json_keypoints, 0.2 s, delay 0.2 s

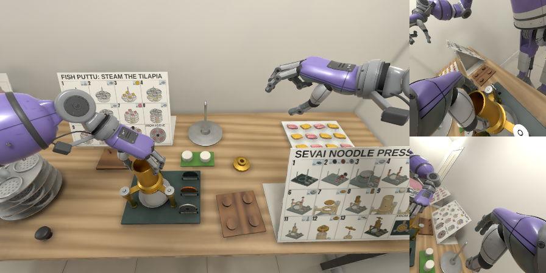R 449 -183 363, 32 38 -87, 56 66 50, 60, tips 15 10 124, 24 85 125, 7 85 125, -10 40 66. L 373 168 184, 1 1 -100, 10 99 1, 51, tips 16 -14 125, 23 -80 125, 6 -80 125, -10 -42 57. Base. Head 0 48. Camera 97 0 621, 67 0 -74, 0 -100 0
{"right": {"points": [409.9, -228.6, 466.7, 426.3, -209.1, 342.8, 471.1, -156.3, 382.8], "thumb": [15.1, 9.7, 124.4], "index": [23.9, 84.6, 125.5], "middle": [6.5, 84.6, 125.4], "ring": [-10.0, 40.0, 66.0]}, "left": {"points": [372.0, 167.3, 303.8, 376.3, 203.5, 184.1, 369.1, 133.3, 183.4], "thumb": [15.9, -14.2, 124.6], "index": [23.3, -79.6, 125.0], "middle": [6.1, -79.9, 124.8], "ring": [-9.8, -41.9, 56.8]}, "base": [0.0, 0.0, 0.000], "head": [-0.001, 0.838]}

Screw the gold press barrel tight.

{"right": {"points": [410.4, -229.1, 466.0, 426.9, -209.2, 342.3, 471.4, -156.8, 382.1], "index": [23.9, 84.8, 125.5], "ring": [-10.0, 40.3, 65.7]}, "left": {"points": [373.2, 166.2, 303.6, 395.9, 182.3, 183.6, 349.7, 150.7, 183.7], "thumb": [16.5, -42.1, 118.5], "index": [22.1, -67.1, 123.2], "middle": [6.0, -66.6, 121.8], "ring": [-10.8, -42.7, 56.0]}, "head": [-0.001, 0.837]}
